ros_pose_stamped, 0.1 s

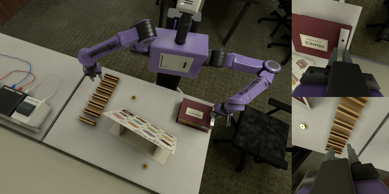R 299 -471 202, 0 0 -100, 37 -93 0, 42. L 367 302 113, -3 -13 -99, 15 98 -13, 21. Base. Camera 775 -68 1048, -43 -8 -90, -19 98 1
right_pose: {position: {x: 0.2990, y: -0.4712, z: 0.2017}, orientation: {x: -0.982, y: -0.189, z: 0.002, w: 0.001}}
right_gripper: {position: 0.0422}
left_pose: {position: {x: 0.3670, y: 0.3018, z: 0.1131}, orientation: {x: -0.077, y: -0.995, z: 0.067, w: 0.008}}
left_gripper: {position: 0.0211}
base: {forward: 0.0000, left: 0.0000, turn_left: 0.000}

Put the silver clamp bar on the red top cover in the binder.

right_pose: {position: {x: 0.2989, y: -0.4714, z: 0.2016}, orientation: {x: -0.982, y: -0.189, z: 0.002, w: 0.001}}
left_pose: {position: {x: 0.3669, y: 0.3017, z: 0.1133}, orientation: {x: -0.079, y: -0.995, z: 0.064, w: 0.006}}
left_gripper: {position: 0.0111}
base: {forward: 0.0000, left: -0.0001, turn_left: 0.000}
